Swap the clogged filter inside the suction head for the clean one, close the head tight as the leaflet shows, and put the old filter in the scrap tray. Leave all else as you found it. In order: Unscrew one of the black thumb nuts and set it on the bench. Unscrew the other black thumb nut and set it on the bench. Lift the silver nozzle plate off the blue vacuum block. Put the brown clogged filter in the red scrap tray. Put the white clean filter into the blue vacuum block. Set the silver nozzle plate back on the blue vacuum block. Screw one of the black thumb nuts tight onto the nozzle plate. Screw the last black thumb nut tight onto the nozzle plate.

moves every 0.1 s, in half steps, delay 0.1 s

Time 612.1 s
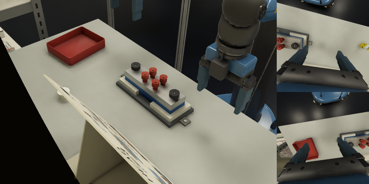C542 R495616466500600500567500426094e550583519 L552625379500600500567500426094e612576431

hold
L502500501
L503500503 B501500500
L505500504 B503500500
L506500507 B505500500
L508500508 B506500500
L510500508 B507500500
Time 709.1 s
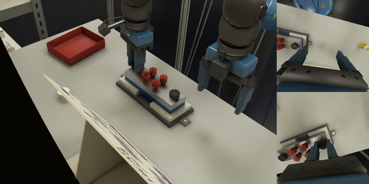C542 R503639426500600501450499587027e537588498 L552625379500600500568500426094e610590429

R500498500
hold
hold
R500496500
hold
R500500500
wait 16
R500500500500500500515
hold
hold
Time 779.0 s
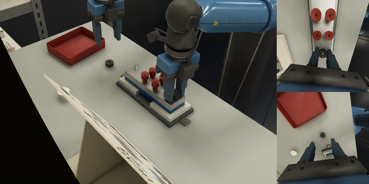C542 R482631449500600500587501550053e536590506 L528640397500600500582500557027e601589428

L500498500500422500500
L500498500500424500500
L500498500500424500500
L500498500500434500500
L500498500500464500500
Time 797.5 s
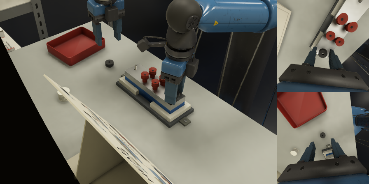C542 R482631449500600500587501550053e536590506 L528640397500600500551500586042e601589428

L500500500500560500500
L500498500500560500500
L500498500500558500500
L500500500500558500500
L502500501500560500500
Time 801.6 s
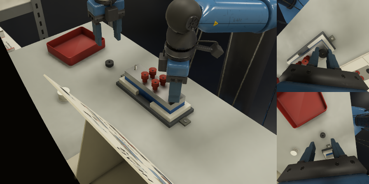C542 R482631449500600500587501550053e536590506 L528640396500600501486501401027e601589428

L500498500
hold
hold
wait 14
L500498500499490502500
L500498500499460502500
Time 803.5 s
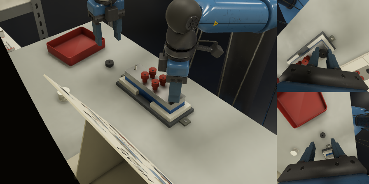C542 R482631449500600500587501550053e536590506 L528640396500600501486501401027e601589428

L500498500498434499500
L500498500498424499500
L500498500500422500500
L500498500500424500500
L500498500500424500500
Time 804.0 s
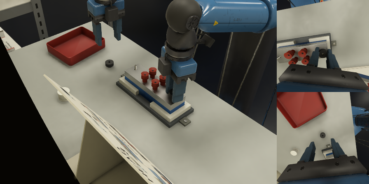C542 R482631449500600500587501550053e536590506 L528640396500600500543500410027e601589428

L500498500500422500500
L500498500500422500500
L500498500500424500500
L500498500500422500500
L500498500500422500500
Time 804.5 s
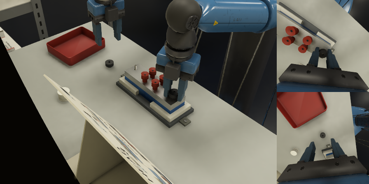C542 R482631449500600500587501550053e536590506 L528640397500600500593500462027e601589428

L500498500500424500500
L500498500500422500500
L500498500500422500500
L500498500500422500500
L500498500500422500500
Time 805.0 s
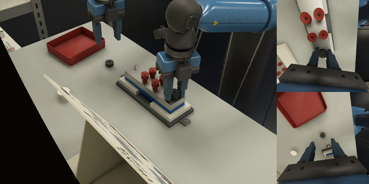C542 R482631449500600500587501550053e536590506 L528640397500600500593500536027e601589428

L500498500500424500500
L500498500500424500500
L500498500500422500500
L500498500500422500500
L500498500500432500500
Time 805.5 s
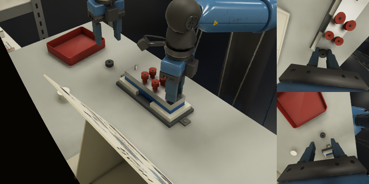C542 R482631449500600500587501550053e536590506 L528639397500600500544500590027e601589428

L500498500500462500500
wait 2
L500500500
hold
L500498500
L499498502
L500500500
hold
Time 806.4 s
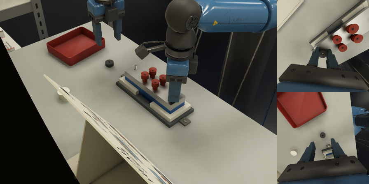C542 R482631449500600500587501550053e536590506 L528639397500600500514500599027e601589428

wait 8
L499500502
hold
hold
hold
hold
hold
hold
L500500500500500500515
hold
hold
hold
hold
hold
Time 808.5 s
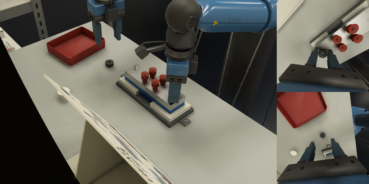C542 R482631449500600500587501550053e536590506 L528640397500600500514500599040e601589428

hold
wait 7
L500498500500508500500
L500498500500530500500
L500500500500552500500
L502500501500560500500
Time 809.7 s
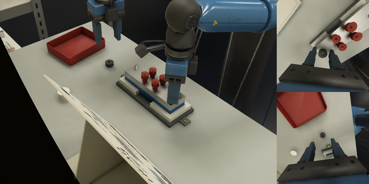C542 R482631449500600500587501550053e536590506 L528639397500600500520500598042e601589428

L502500501500560500500
L500500500500560500500
L500500500500560500500
L500498500500560500500
L502498501500560500500
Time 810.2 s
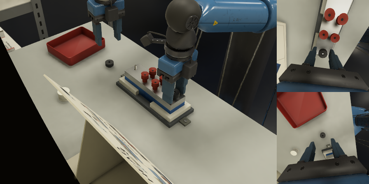C542 R482631449500600500587501550053e536590506 L528640397500600500570500572042e601589428

L500500500500558500500
L500500500500558500500
L500500500500560500500
L500500500500560500500
L500500500500560500500
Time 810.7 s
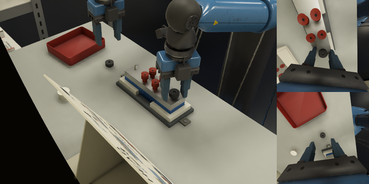C542 R482631449500600500587501550053e536590506 L528639397500600500598500522042e601589428

L500498500500560500500
L500498500500560500500
L500500500500560500500
L500500500500560500500
L500500500500560500500
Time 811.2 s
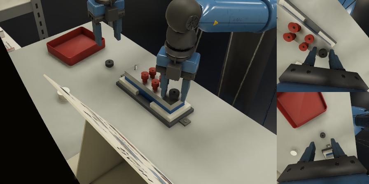C542 R482631449500600500587501550053e536590506 L528639396500600500591500459042e601589428

L500500500500560500500
L502500501500560500500
L502498501500560500500
L501498498500560500500
L501500498500558500500
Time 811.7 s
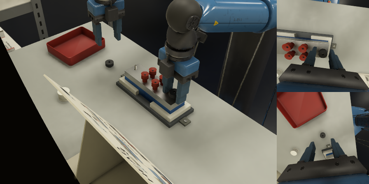C542 R482631449500600500587501550053e536590506 L528639396500600500554500416042e601589428

L500500500500558500500
L499500502500560500500
L499500502500560500500
L500500500500552500500
L500498500500530500500
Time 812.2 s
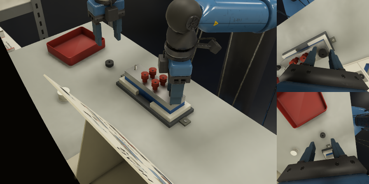C542 R482631449500600500587501550053e536590506 L528640396500600500499500400042e601589428

hold
hold
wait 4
L502500501500500500495
hold
L500500500
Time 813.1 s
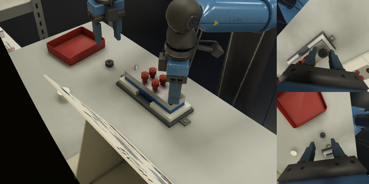C542 R482631449500600500587501550053e536590506 L528639396500600500486500401042e601589428

hold
L500500500500500500495
hold
L500500500500500500495
hold
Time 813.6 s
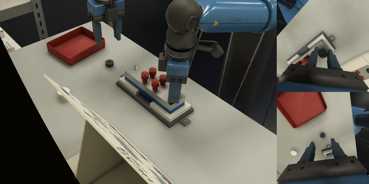C542 R482631449500600500587501550053e536590506 L528640396500600500486500401032e601589428

L500498500500500500495
hold
hold
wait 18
L500498500499490502500
L500498500500460500500
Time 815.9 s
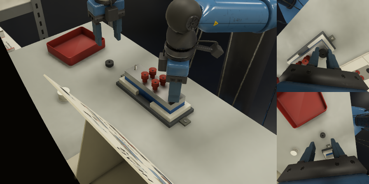C542 R482631449500600500587501550053e536590506 L528640396500600501486501401027e601589428

L500498500500434500500
L500498500500424500500
L500498500500422500500
L500498500500422500500
L500498500500422500500
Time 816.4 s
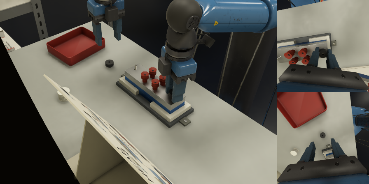C542 R482631449500600500587501550053e536590506 L528639396500600500543500410027e601589428

L500498500500422500500
L500498500500424500500
L500498500500424500500
L500500500500422500500
L500500500500422500500
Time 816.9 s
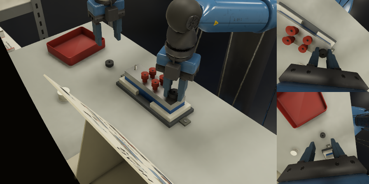C542 R482631449500600500587501550053e536590506 L528639396500600500590500456027e601589428

L500500500500422500500
L500498500500424500500
L500500500500424500500
L500500500500422500500
L500498500500422500500
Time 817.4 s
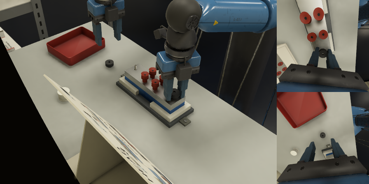C542 R482631449500600500587501550053e536590506 L528639396500600500594500535027e601589428

L500498500500422500500
L500498500500422500500
L500498500500422500500
L500498500500424500500
L500500500500434500500
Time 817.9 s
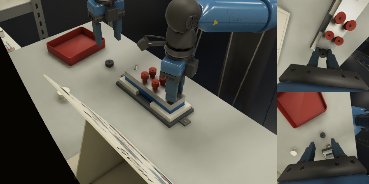C542 R482631449500600500587501550053e536590506 L528639396500600500551500586027e601589428

L500500500500462500500
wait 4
L500498500
hold
L500500500
hold
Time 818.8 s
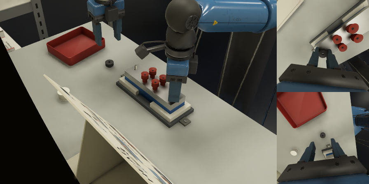C542 R482631449500600500587501550053e536590506 L528639396500600500514500599027e601589428

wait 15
L500500500500500500515
hold
hold
hold
hold
hold
hold
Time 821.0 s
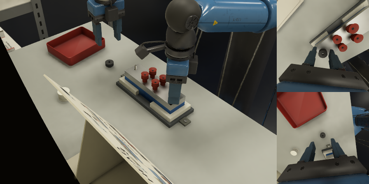C542 R482631449500600500587501550053e536590506 L528639396500600500514500599042e601589428

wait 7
L500498500500500500495
hold
L500500500
hold
L500500500500500500495
L500500500500500500495
L500500500500500500495
L502498501500500500495
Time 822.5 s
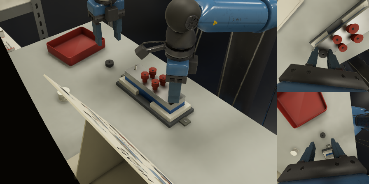C542 R482631449500600500587501550053e536590506 L528639396500600500514500599032e601589428

L502498501500500500495
hold
L500498500500500500495
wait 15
L500500500500500500515
hold
hold
hold
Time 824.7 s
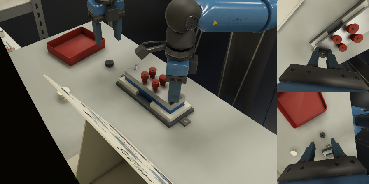C542 R482631449500600500587501550053e536590506 L528639397500600500514500599027e601589428

hold
hold
hold
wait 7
L500498500500508500500
L500498500500530500500
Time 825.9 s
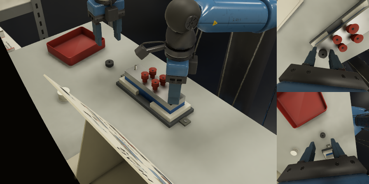C542 R482631449500600500587501550053e536590506 L528640396500600500514500599042e601589428

L500500500500552500500
L502500501500560500500
L502500501500560500500
L500500500500560500500
L500500500500560500500
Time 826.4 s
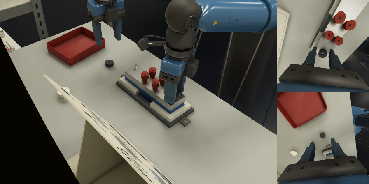C542 R482631449500600500587501550053e536590506 L528640397500600500556500583042e601589428

L500498500500558500500
L500498500500560500500
L500500500501560498500
L500500500501560498500
L500500500500560500500
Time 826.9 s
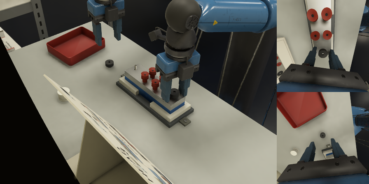C542 R482631449500600500587501550053e536590506 L528640396501600500592500538042e601589428

L500500500500560500500
L502498501500560500500
L500498500500560500500
L500500500500558500500
L500500500500558500500
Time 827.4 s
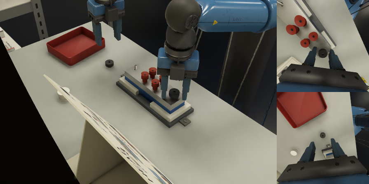C542 R482631449500600500587501550053e536590506 L528639396500600499598499481042e601589428

L502500501500560500500
L500500500500560500500
L500500500501560498500
L499498502501560498500
L499498502500560500500
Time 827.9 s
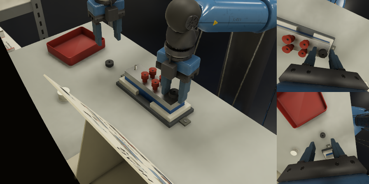C542 R482631449500600500587501550053e536590506 L528640396501600500572499430042e601589428

L500500500500560500500
L501500498500560500500
L501500498500560500500
L500500500500558500500
L500500500500558500500
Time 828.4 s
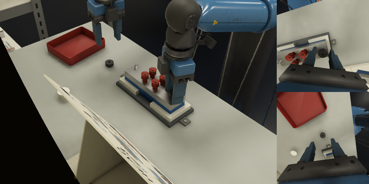C542 R482631449500600500587501550053e536590506 L528639396500600499521499402042e601589428

L500498500500552500500
L502498501500530500500
hold
hold
hold
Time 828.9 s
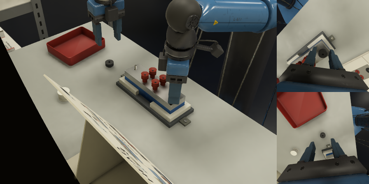C542 R482631449500600500587501550053e536590506 L528639396500600499486499401042e601589428

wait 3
L499500502500500500495
hold
L500500500
hold
L500500500500500500495
hold
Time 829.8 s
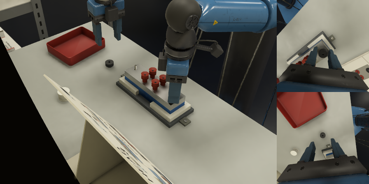C542 R482631449500600500587501550053e536590506 L528640396500600499486499401037e601589428

L500498500500500500495
hold
L500498500500500500495
hold
hold
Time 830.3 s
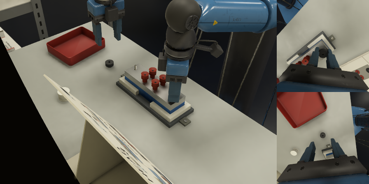C542 R482631449500600500587501550053e536590506 L528640396500600499486499401027e601589428

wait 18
L500498500500496500500
L500498500500484500500
L500498500500474500500
L500498500500470500500
L500498500500470500500
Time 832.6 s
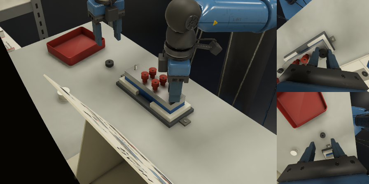C542 R482631449500600500587501550053e536590506 L528640396500600499500500400027e601589428

L500498500500470500500
L500498500500470500500
L500498500500470500500
L500498500500470500500
L500498500500470500500
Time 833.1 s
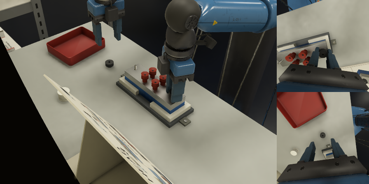C542 R482631449500600500587501550053e536590506 L528640396500600500529499404027e601589428

L500498500500470500500
L500498500500470500500
L500498500500470500500
L500498500500472500500
L500498500500472500500
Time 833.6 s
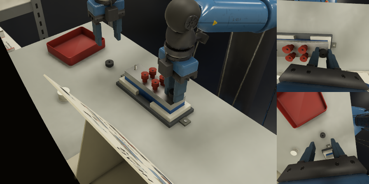C542 R482631449500600500587501550053e536590506 L528640396501600500555499416027e601589428

L500498500500470500500
L500498500500470500500
L500498500500470500500
L500498500500474500500
L500498500500486500500
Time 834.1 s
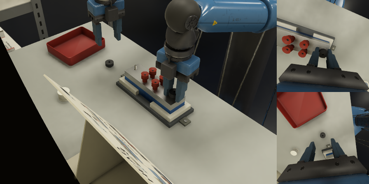C542 R482631449500600500587501550053e536590506 L528640396501600500576499435027e601589428

hold
hold
L500498500500490500500
L500498500500462500500
L500498500500438500500
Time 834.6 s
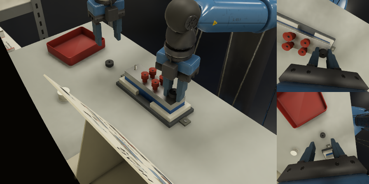C542 R482631449500600500587501550053e536590506 L528640396501600500583499444027e601589428

L500498500499430502500
L500498500499428502500
L500498500500428500500
L500498500500428500500
L500498500500428500500
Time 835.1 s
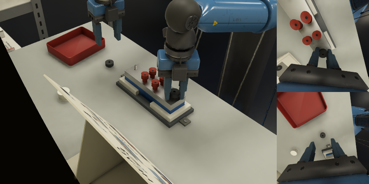C542 R482631449500600500587501550053e536590506 L528639396500600500600500508027e601589428

L500498500500428500500
L500498500498428499500
L500498500498428499500
L500498500500428500500
L500500500499428502500
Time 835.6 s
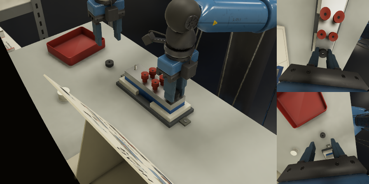C542 R482631449500600500587501550053e536590506 L528639396501600500571500570027e601589428

L500500500499428502500
L500498500500428500500
L500498500500438500500
L500500500500464500500
hold
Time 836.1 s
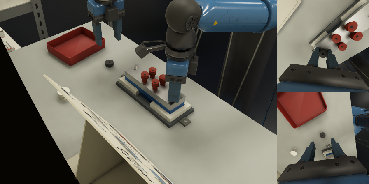C542 R482631449500600500587501550053e536590506 L528639396500600500519500598027e601589428

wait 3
L500498500
hold
L502496501
hold
L500500500
hold
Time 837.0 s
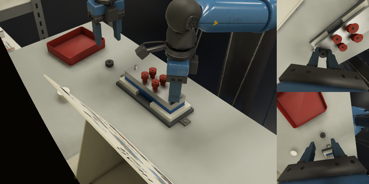C542 R482631449500600500587501550053e536590506 L528639397500600500514500599027e601589428

hold
hold
hold
hold
hold
